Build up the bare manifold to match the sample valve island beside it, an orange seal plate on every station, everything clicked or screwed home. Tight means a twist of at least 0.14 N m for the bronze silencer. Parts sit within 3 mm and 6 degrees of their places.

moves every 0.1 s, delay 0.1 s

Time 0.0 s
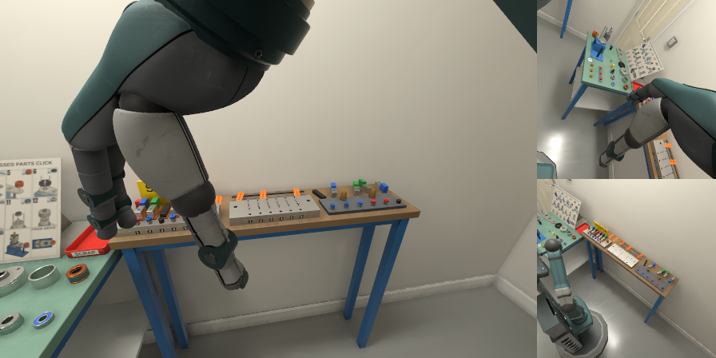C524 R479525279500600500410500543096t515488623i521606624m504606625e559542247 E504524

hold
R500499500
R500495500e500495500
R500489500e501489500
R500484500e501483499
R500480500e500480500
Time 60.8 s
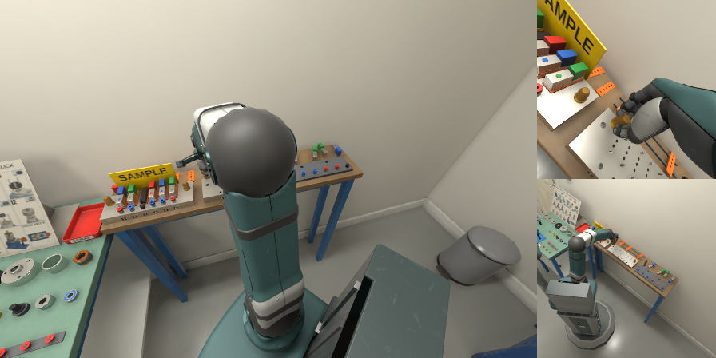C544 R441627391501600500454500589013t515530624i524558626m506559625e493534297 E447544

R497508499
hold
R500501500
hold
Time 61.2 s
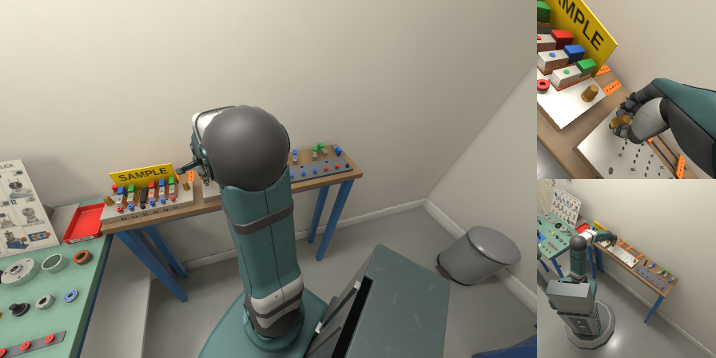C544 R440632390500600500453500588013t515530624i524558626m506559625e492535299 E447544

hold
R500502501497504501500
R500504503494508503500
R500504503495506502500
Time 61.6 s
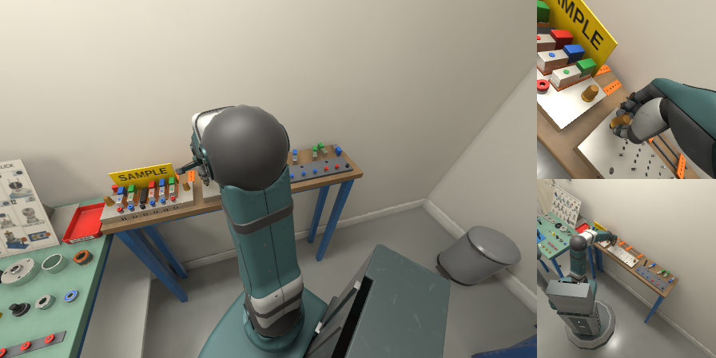C544 R440632390500600499455501589013t515530624i524558626m506559625e492535299 E447544

R500503501
R500504500
R500504500
R500503500
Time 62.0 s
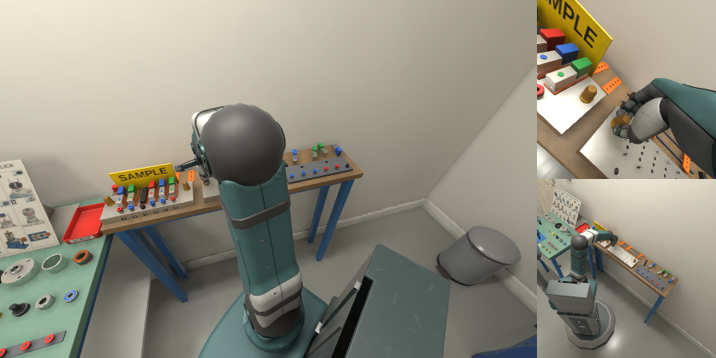C544 R439634391498600494460504591013t515530624i524558626m506559625e491535301 E447544

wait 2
R500500500t502508498i499494498m500497499
Rt501503500i500498500m500499500
Rt500499500i500501500m500501500
Rt500497500i500503500m500503500
Rt500495500i500505500m500505500
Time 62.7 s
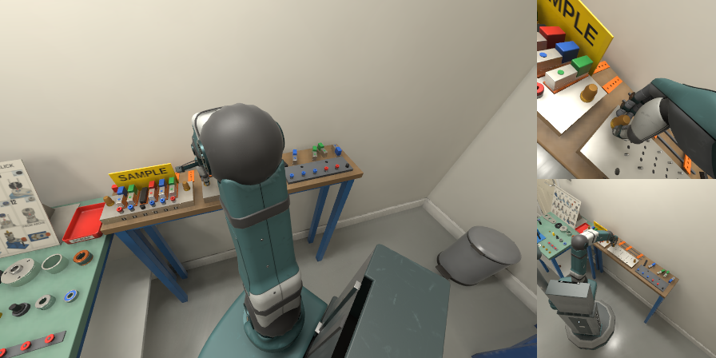C544 R440635391498600494460504591016t514529625i524559626m507560625e490535302 E447544

Rt500488500i501514499m500514500
Rt501493500i500513499m500511500
Rt501497500i499508500
Ri499502500
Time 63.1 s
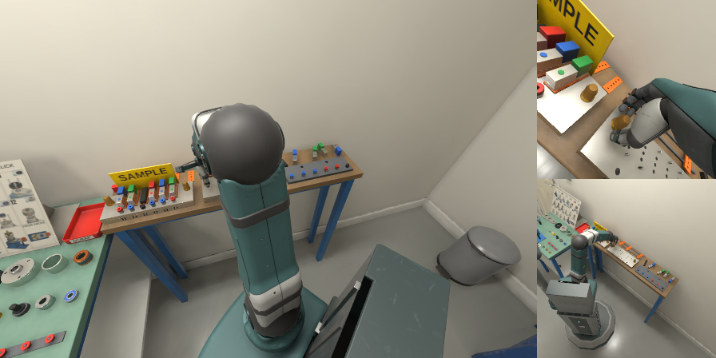C544 R440635390498600494460504591037t515520625i525572625m507572625e490535302 E447544

Rt500501500
R500500500500499499500
R499497500497491492500
R497496501493481484500
R495496502489471478500
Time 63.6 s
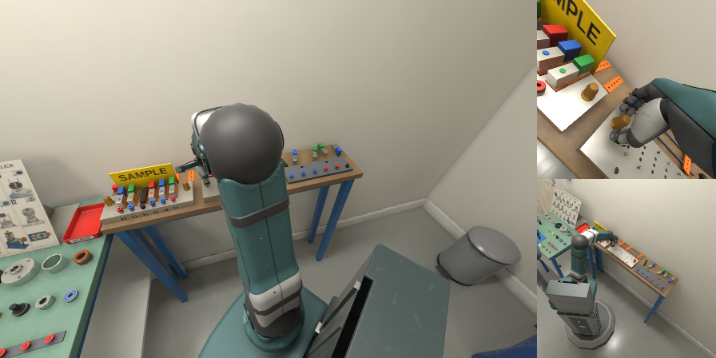C544 R440635390502600493455507589037t515521625i524572625m507573625e490536303 E447544

R494499501485464476500
R495500500483460477500
R495502500482460480500
R497503500484466485500
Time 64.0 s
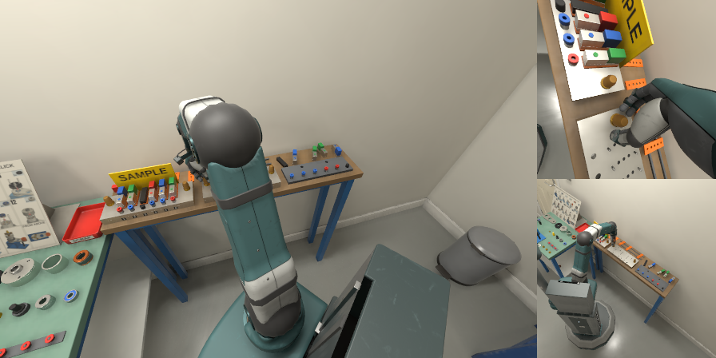C544 R439634390540590485427541555037t515521625i524573625m507573625e482541314 E447544

R498504499487475490500
R499503499493486495500
R500502500497495498500
hold
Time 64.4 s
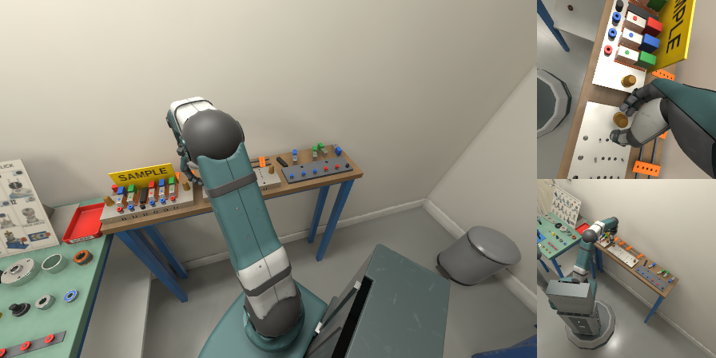C544 R439634390559580488422560516037t515521625i524573625m507573625e476547323 E447544

R500500500
Rt500506500i500495500m500495500
hold
Ri500495500m500495500
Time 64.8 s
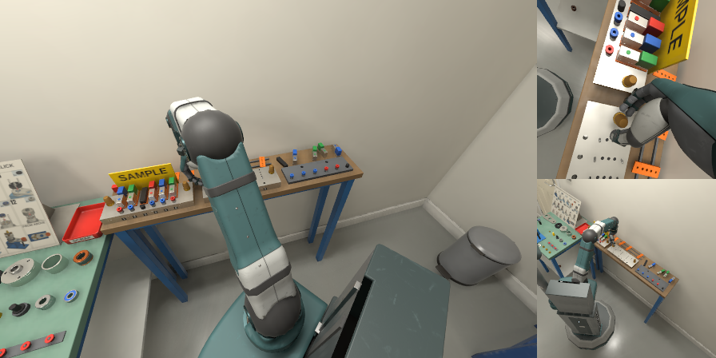C544 R439634390559580488422561515035t515522625i524572625m507572625e475548324 E447544

Rt500505500i500495500m499500500
Rt500505500i500495500m500501500
Rt500505500i500499500m500501500
Rt500503499i500498499m500498499
Rt501508497i499495498m500494498
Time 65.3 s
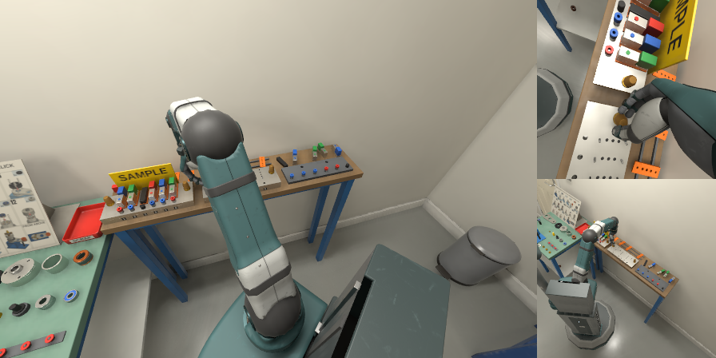C544 R439634390559580488422560515024t515529625i524566625m506569625e475548324 E447544

Rt501514496i499491498m500492498
Rt501510497i499494499m500494499
R501500500500503500500
R501500502500515500500
R502500503500528500500m500494498
R502501504500534500500t501512497i499494498
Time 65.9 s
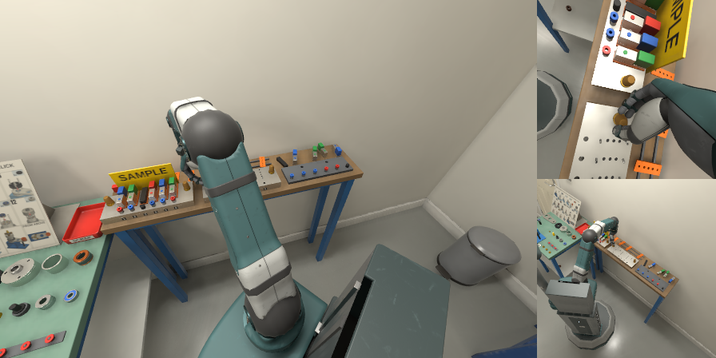C544 R439634390558580483423560522023t515529624i524565625m506569625e476548324 E447544

R503501503500533500500t501514496i499493498m500493498
R503500503500531500500
R504500503499533500500
R505500503499543500500m499493498
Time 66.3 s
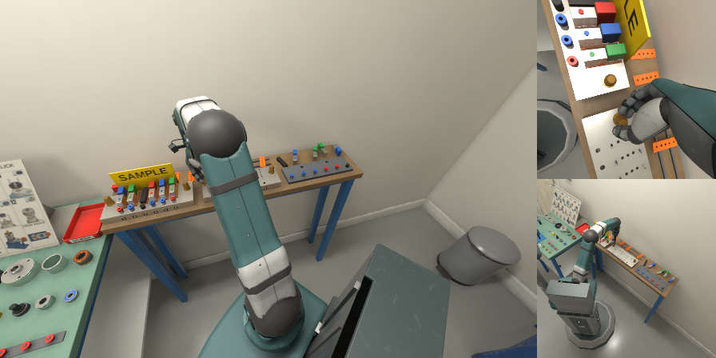C544 R439635391544580459442560555022t515529624i524565625m507569625e477548325 E447544

R506500502499554500500
R507500501500559500500
R508500500500560500500
R508500499499560500500
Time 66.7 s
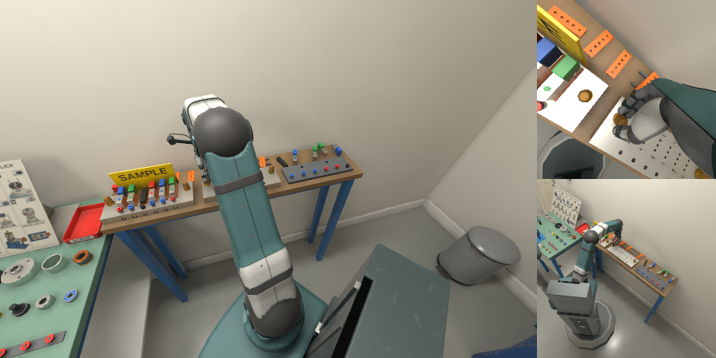C544 R440634391505580440493560580022t515529624i524565625m506569625e480546324 E447544

R507500497499559500500
R506500496499558500500
R505500495499557500500
R504500494499556500500
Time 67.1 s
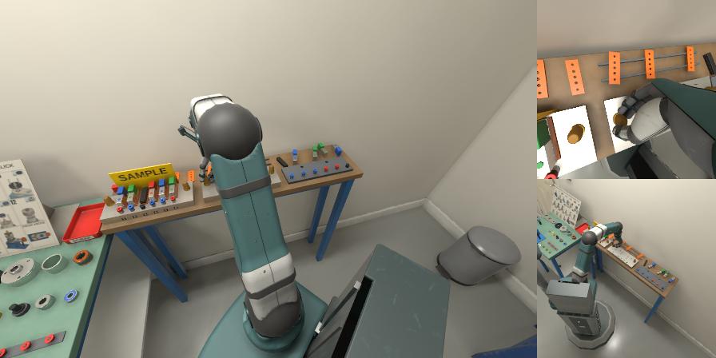C544 R440635391458580457555560558022t515529624i524564625m506568625e484543319 E447544

R502500494499555500500
R501500494499554500500
R500500494500551500500
R499500495500542500500
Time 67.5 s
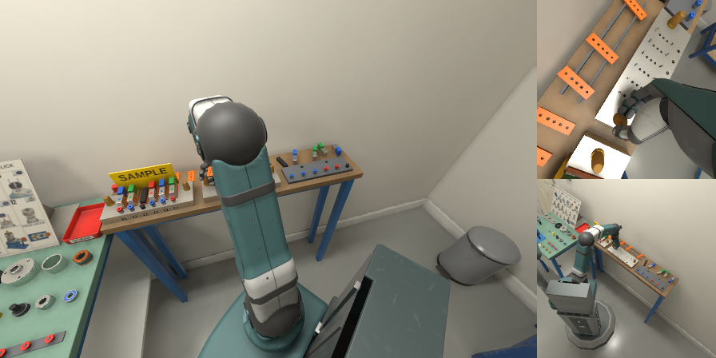C544 R441635390440580500580560501022t515529624i524564625m506568625e485540313 E447544

R499500497500530500500
R499500498500516500500t502513496i498495498m500494498
Rt502512497i499496499m501495499
R500500500t502511497
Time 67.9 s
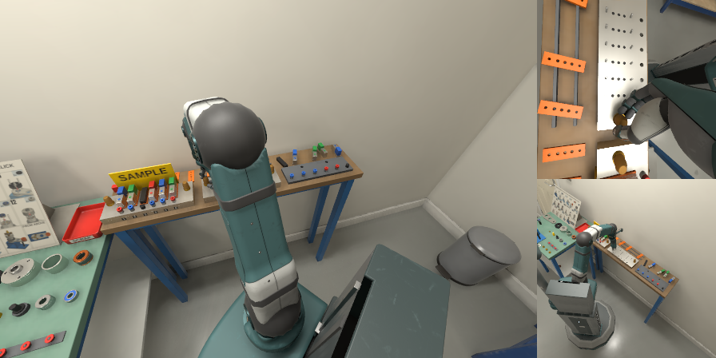C544 R441635390446580527572560465022t515529624i524564625m506568625e485539311 E447544

R500500500500500500500t501510497m501496499
hold
Rt500508498i499497499m500497499
Rt500503500i500499500m500499500
Rt500499500i500501500m500501500
Rt500497500i500504500m500504500
Rt500495500i500506500m500506500
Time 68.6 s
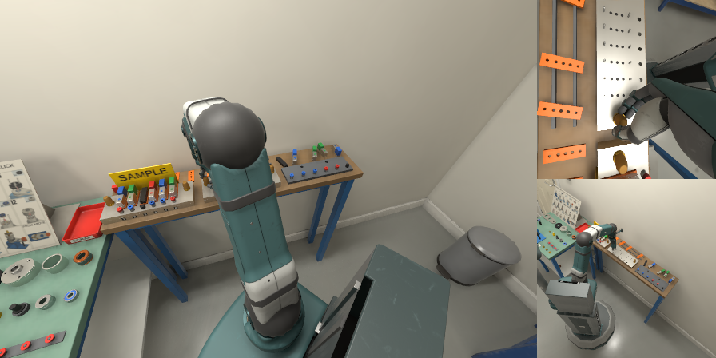C544 R441635390446580527572560465024t515528625i524565625m506569625e485539311 E447544

Rt500492500i500509500
Rt500495500i500506500m500501500
Ri499502500
R500500500500498500500
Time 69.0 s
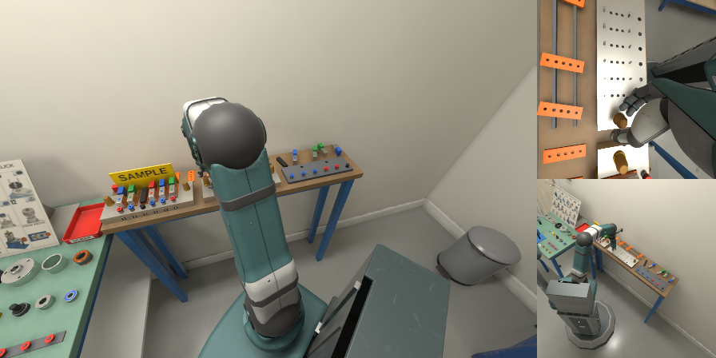C544 R441635390446580527571560465037t515521625i524573625m506573625e485539311 E447544

R501499502500487500500
R501498503500473500500
R501497505500460500500
R500497506500452500500
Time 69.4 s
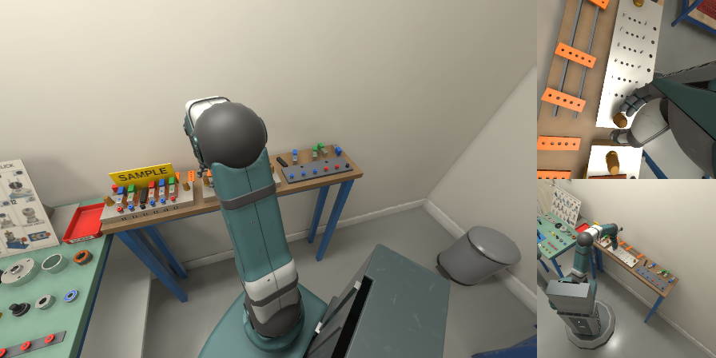C544 R441634390441580512578560485037t515521625i523572625m506573625e485539312 E447544

R499498506500447500500
R498499506500445500500
R497500505500444500500
R496500505500444500500
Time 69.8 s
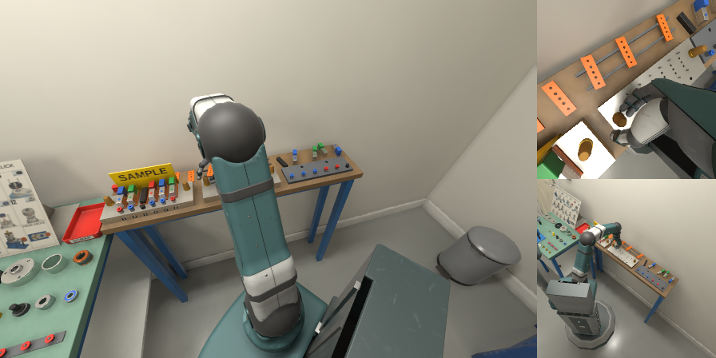C544 R441633391450580467567560543037t515521625i523572625m506573625e485541316 E447544

R495500504500442500500
R494500502500441500500
R493500501500441500500
R493500500500440500500
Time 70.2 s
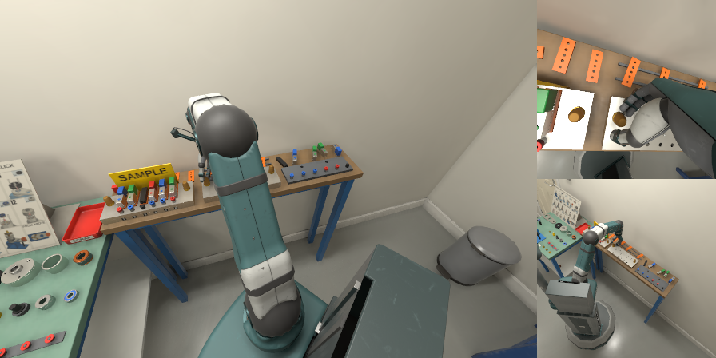C544 R440633391491580440512561579037t515521625i523572625m506573625e482545322 E447544

R494500498500439500500
R495501497500438500500
R495502495500439500500
R496502495500442500500
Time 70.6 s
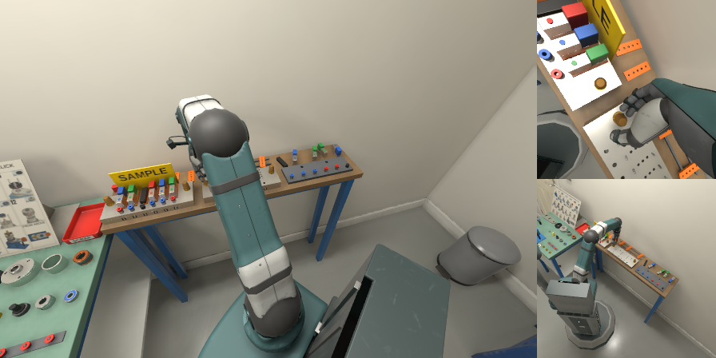C544 R439634391540580455447561559037t515521625i523572625m506573625e477548325 E447544

R497502495500452500500
R499502497500466500500
R500501498500481500500
R500501499
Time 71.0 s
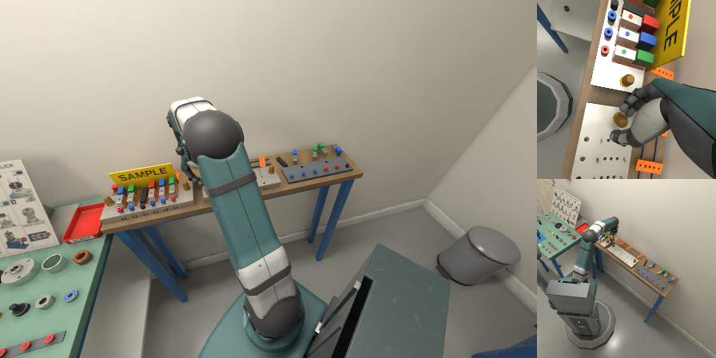C544 R439635390559580487422560517037t515521625i523572625m506573625e475548324 E447544

hold
hold
Rt500506500i500496500m500495500
hold
Rt500506500i500496500m500495500
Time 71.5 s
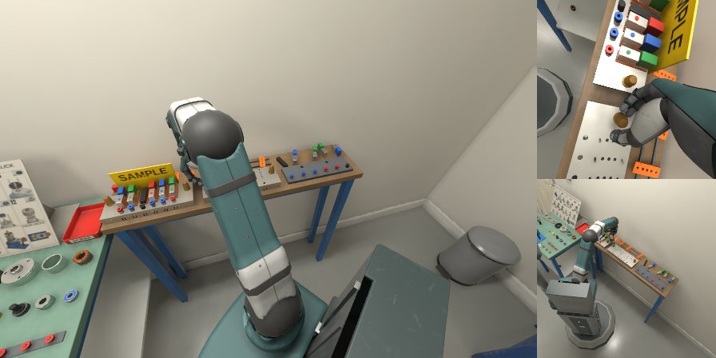C544 R439635390559580488422560515035t515522625i523572625m506572625e475548324 E447544

Rt500505500i500496500m500500499
Rt500505500i500496500
Rt500500499i500496500
Rt500503499i500499500m500498500
Rt501509498i500497499m500495500
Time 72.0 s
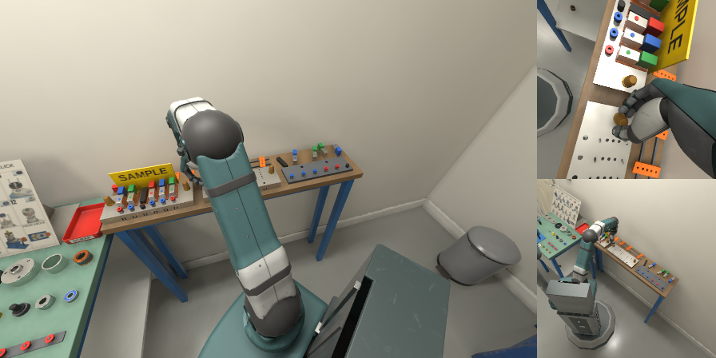C544 R439635390559580488422560516025t515528624i524566626m506570625e475548324 E447544

Rt501515496i499494498m500493498
Rt501515496m500492498
R501500501500502500500t501515495i499494498m500491497
R501500502500515500500
R502500503500529500500
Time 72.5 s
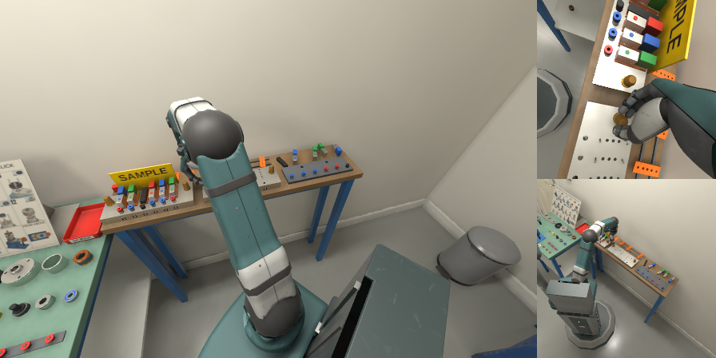C544 R439635390559580486422560518023t515530624i524566625m506569625e475547324 E447544

R502500504499534500500
R502500503499532500500
R503500503500531500500
R503500503500533500500
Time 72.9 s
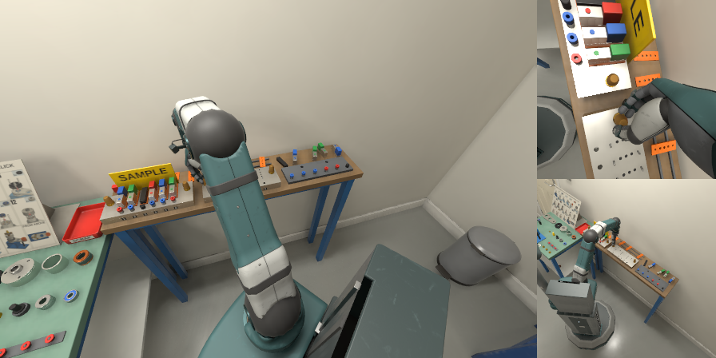C544 R439635391546580461439560551023t515530624i524565625m506569625e476548325 E447544

R505500503499543500500
R506500503499554500500
R507500502499559500500
R507500500500560500500
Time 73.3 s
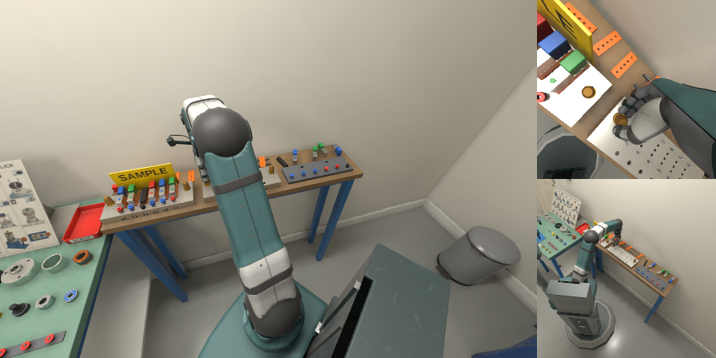C544 R440635391512580441484560578022t515530624i524565625m506569625e479547325 E447544

R507500499500560500500
R507500498499559500500
R506500496499558500500t501510497i499497499m500494498
R505500495499557500500i499496499
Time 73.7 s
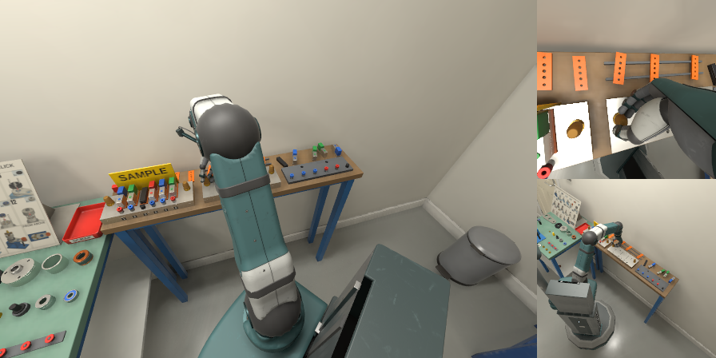C544 R440635391463580453549560564022t515530624i524565625m507569625e483544321 E447544

R504500494499556500500t501512497m499493498
R503500494499555500500t501511498m500494499
R501500494499554500500t501512497m500493498
R500500494499551500500t501511497m500495499
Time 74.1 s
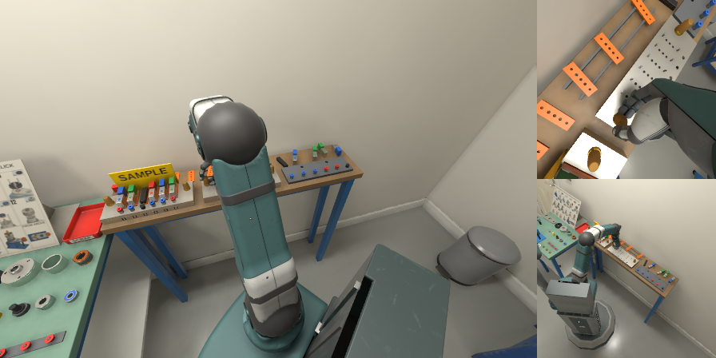C544 R441635390440580494579560508023t515529624i524565624m506568625e485540314 E447544

R499500495500541500500
R499500497500530500500t501513497m499494498
R499500498500516500500t501512497
R500500499500506500500t501511497
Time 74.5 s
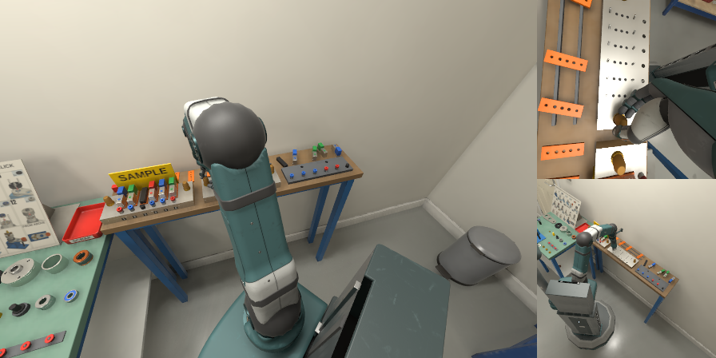C544 R441635390445580526572560466022t515529625i524565624m506569625e485539311 E447544

R500500500t501512496
Rt501511497m500495499
Rt501508498i500498500m500497499
Rt500503500i500499500m500499500
Rt500499500i500501500m500501500
Rt500497500i500504500m500504500
Rt500495500i500506500m500506500
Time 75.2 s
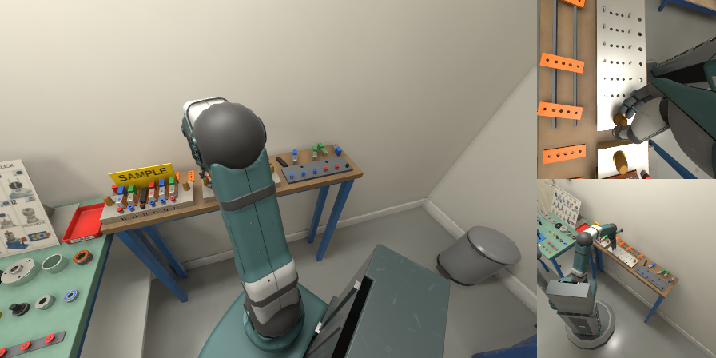C544 R441635390446580527572560465024t515528625i524565625m506569625e485539311 E447544

Rt500492500i500507501
R500500500t500494500i500504501m500501500
Rt500497500
R500500500500498500500i500501500
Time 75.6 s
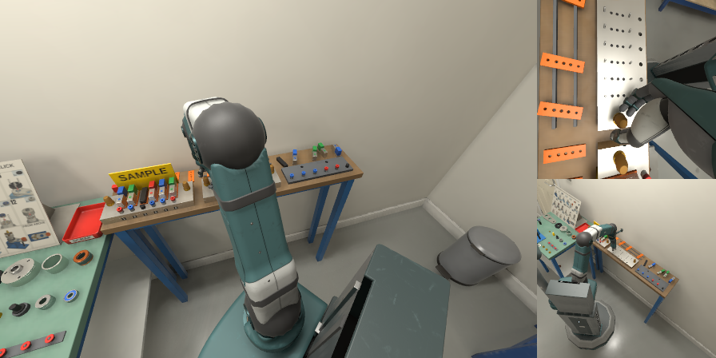C544 R441635390446580527572560465037t515521625i524572625m506573625e485539311 E447544

R501499501500487500500
R501498503500474500500
R501497505500460500500
R500497506500451500500
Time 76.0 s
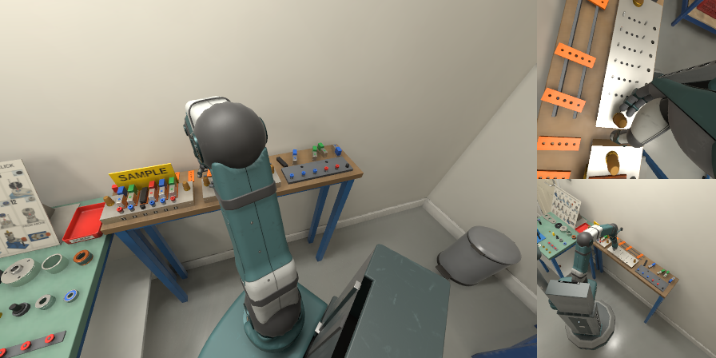C544 R441634390441580512578560484037t515520625i524573625m506573625e485539312 E447544

R499498506500447500500m501501500
R498500506500446500500
R497500505500444500500
R496500505500443500500
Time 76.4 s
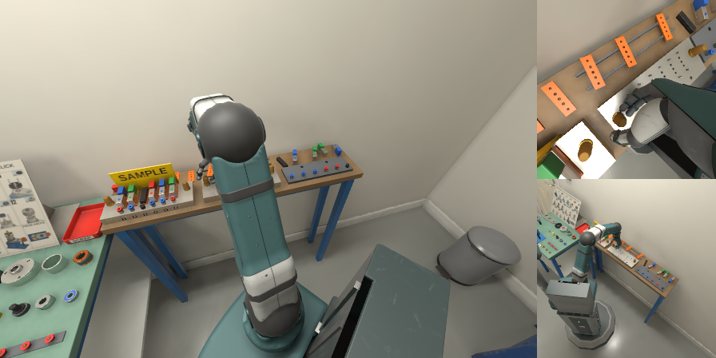C544 R441634391449580467567560543037t515520625i524573625m507573625e485541316 E447544

R495500504500442500500
R494500503500441500500
R493500501500440500500
R493500499500440500500
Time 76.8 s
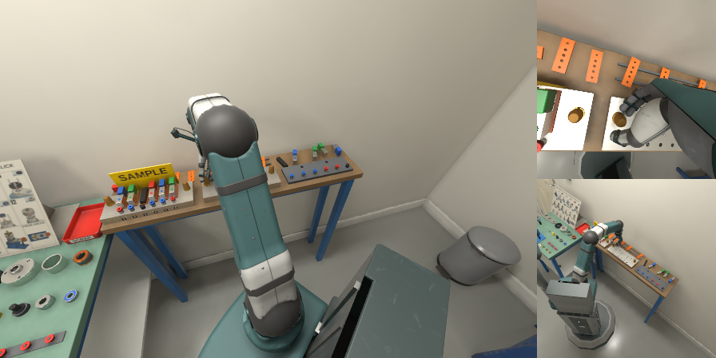C544 R440633391491580440513561579037t515520625i524573625m507573625e482545322 E447544

R493500498500439500500
R494500497500439500500
R495502496500439500500
R497502495500442500500
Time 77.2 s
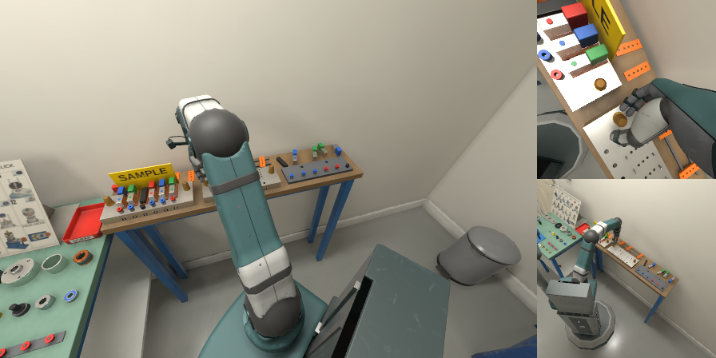C544 R439634391540580455447561559037t515520625i524573625m507573625e477548325 E447544

R498502495500452500500
R499502496500465500500
R499502498500481500500
R500501500500493500500
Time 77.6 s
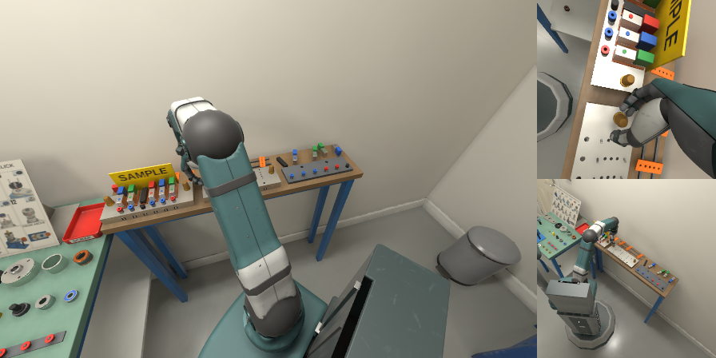C544 R439635390559580487422560517037t515520625i524573625m507573625e475548324 E447544

hold
hold
Rt501507500i500495500m500495500
hold
Ri500495500m500495500
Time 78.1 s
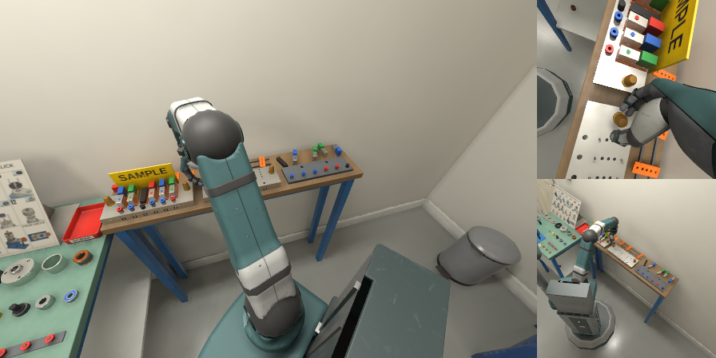C544 R439635390559580488422560515035t515522625i524572625m507572625e475548324 E447544

Rt500506500i500495500m499500500
Rt500505500i500497500
Rt500502500i500500499
Rt500505498i499496499m500496499
Rt501511496i499493498m500493498
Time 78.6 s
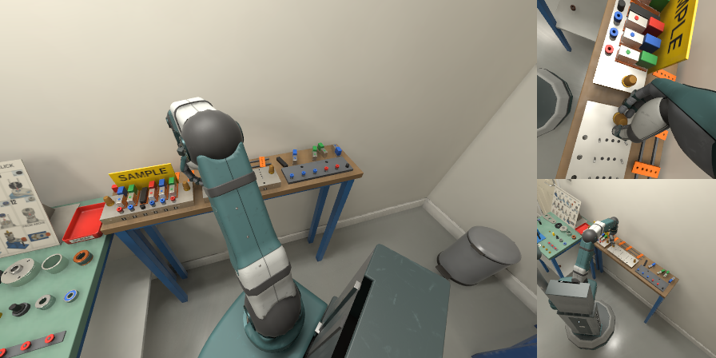C544 R439635390559580488422560515025t515529625i524568625m506570625e475548324 E447544

R500500500500503500500t501515495i499491498m500492497
R501500501500515500500t501510497i499494499m500494498
R501500503500528500500t501510497
R502500504500534500500t502512497m500493498
